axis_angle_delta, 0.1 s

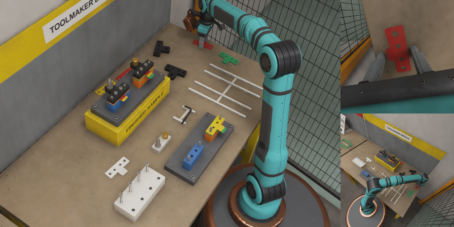R 568 -493 12, 0 0 -100, -1 100 0, 53. Camera 147 1043 1292, 22 -62 -76, -91 -41 7

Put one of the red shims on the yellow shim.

position: 0.0 -0.1 -0.1; rotation: 0.88 0.48 -0.06 0.2; gripper: 1.3
